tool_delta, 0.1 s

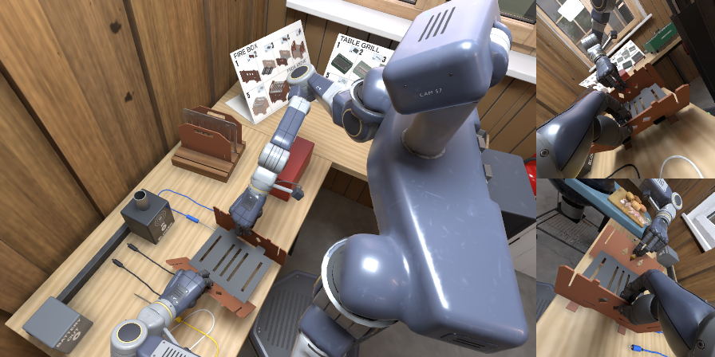R 8 826 433, 0 100 0, -59 0 -81, 0, tips 14 40 124, 23 52 126, 5 54 125, -10 43 56, -22 42 51. L -101 838 266, 22 90 37, -49 44 -76, 0, tips 15 -41 124, 24 -54 125, 6 -54 125, -10 -43 56, -22 -41 51. Base. Camera 1793, 6 80 60, 100 -8 0

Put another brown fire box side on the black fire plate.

R500503498501500500500t503521491i498488495m500491494r500500500l501499501 L500500500499500500500t502481492i498511496m499511494r500500500l500500500 B500500500
